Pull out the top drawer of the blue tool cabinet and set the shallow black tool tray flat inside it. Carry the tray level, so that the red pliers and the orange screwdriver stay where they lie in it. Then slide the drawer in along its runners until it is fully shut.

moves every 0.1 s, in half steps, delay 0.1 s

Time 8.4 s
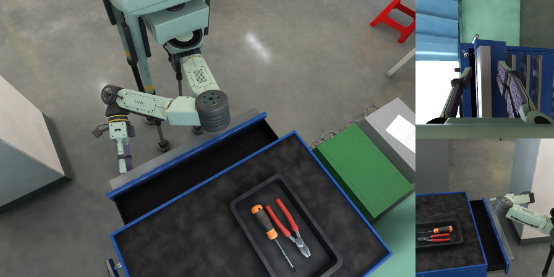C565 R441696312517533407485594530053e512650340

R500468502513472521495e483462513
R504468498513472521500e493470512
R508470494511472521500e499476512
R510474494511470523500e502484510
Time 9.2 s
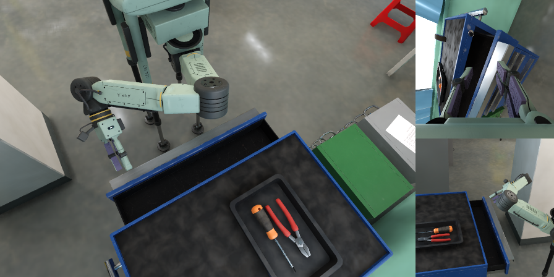C565 R444685311538558427442576530049e510640344

R523488487511472521500e520502505
R525490487511472521503e522504505
R527492487511472523500
R529496485511472521500
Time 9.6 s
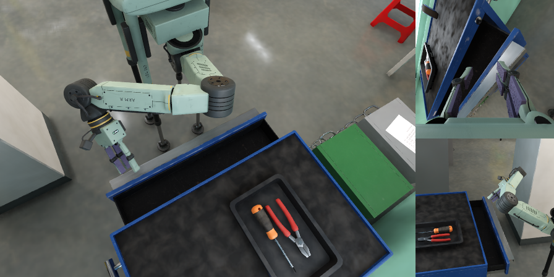C565 R450682308541570442425562522050e514640346

R533498482513472521496
R533500482513472521500e530506509
R533502482511472521500e531490519
R533502482509472522500e531494517
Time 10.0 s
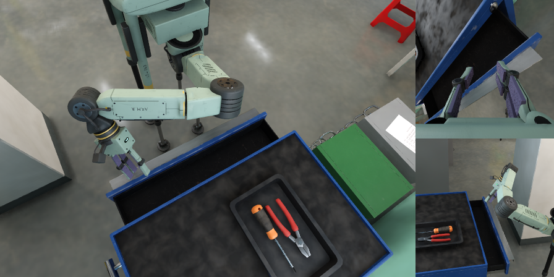C565 R457682305539582457412547509048e521643346

R535502482511472521500e533510510
R535504480513472523500
R535504480511474521500
R535504482511474521503
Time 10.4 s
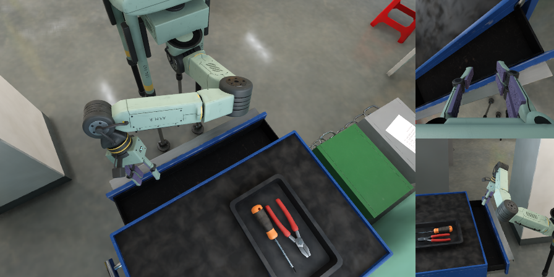C565 R464682301532590471405532495048e527644349

R533508482511472521500e529508513
R531510482511472521500e525496517
R525512487511472521495e525504513
R518518491511472521500
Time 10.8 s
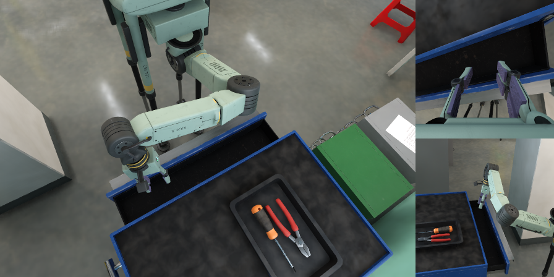C565 R471684297521596485404518477051e533646352

R514524493511472521500
R508526498511474521500
R502528500511476520500
R498532504509482516500
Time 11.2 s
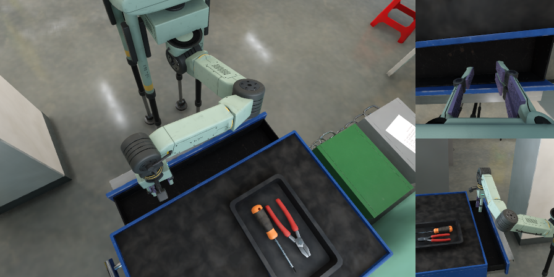C565 R474689296505600497410504456045e538651352

R494540508504490508500
R493538514
R487524521
R483510529
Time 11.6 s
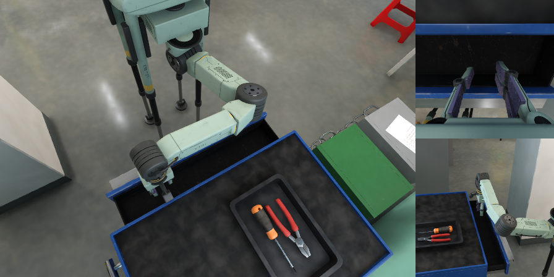C565 R473697298500600500413500450045e541657352

R482502537
R478500543
R467500560
R461500570e500500500
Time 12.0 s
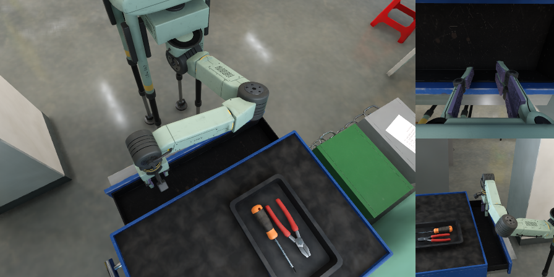C565 R468698306500600499413500450045e543656353

R456500580
R456500580
R454500582
R456500582
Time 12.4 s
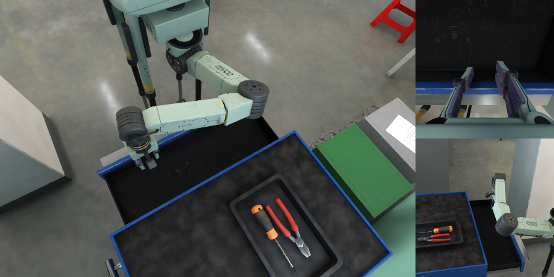C565 R459698322501600499413500450045e542655354

R454500582
R458500578
R459500572e477488489
R467500562e477492489
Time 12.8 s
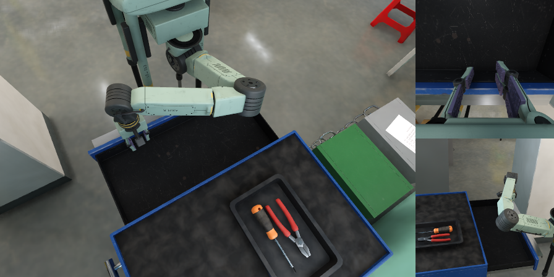C565 R450698339501600499413500450046e538650353

R472500549
R478500539
R483500531
R489500523
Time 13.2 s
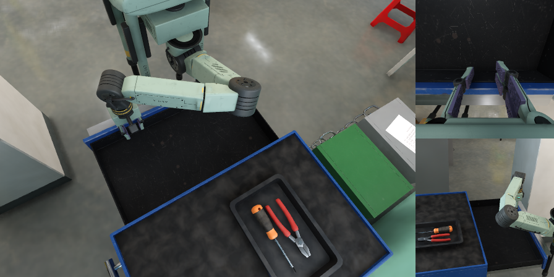C565 R444698349501600499413500450045e534647351

R494500510
hold
hold
R504484494
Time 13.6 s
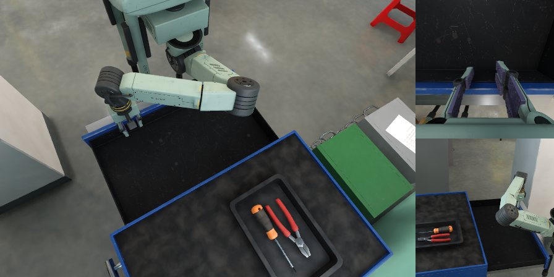C565 R443698351500600500413500450045e532646351

R507466488
R509448480
R513434475498500500500e502484510
R519422473496500498500e503480512
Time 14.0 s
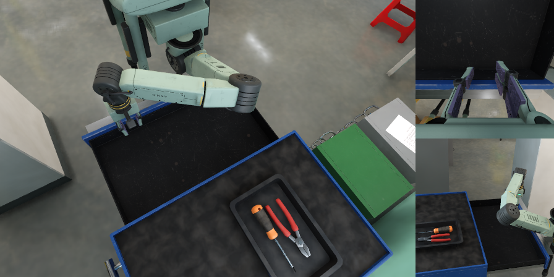C565 R444689348500600500413500451045e533644352

R529412469496500496500
R544418462496500496500
R560430457496500496500
R576450452496500496500
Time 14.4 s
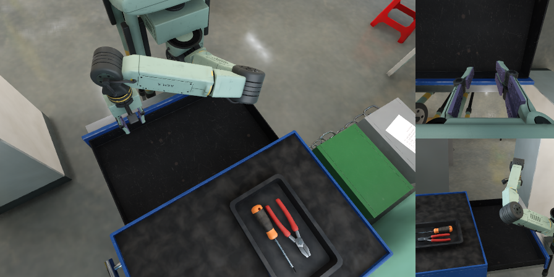C565 R452671341502600497413500451045e535640356

R586468450494500496500e543516524
R592482450e549522528
R596490449496498496500e552502548
R594494451496498496500e546498550
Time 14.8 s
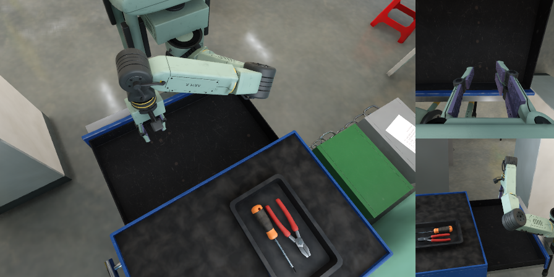C565 R469665332503600494413500451045e544642362

R594494451494500496500e540496550
R594496449e536494550
R596494449496500496500
R594492451494500496500
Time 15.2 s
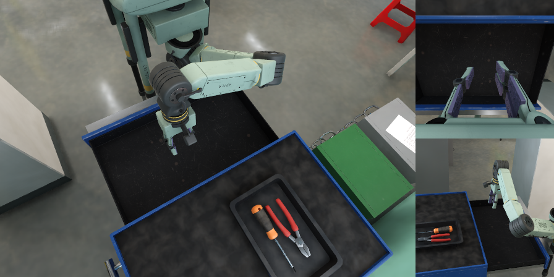C565 R489664321505600491413500450045e553641373

R594494451494500496500e520492537
R594494451496500496500e516488535
R594494451494500496500
R592496450494500496500
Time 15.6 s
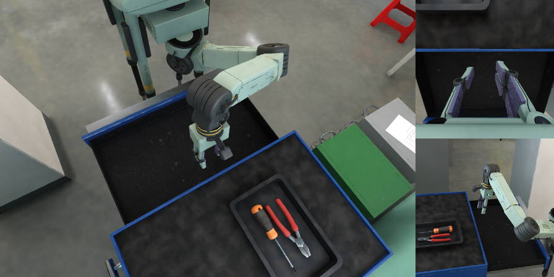C565 R512662310507599488413500451045e558641380

R596494449
R596494449496500496500
R592496452494500496500
R592498452494498496500
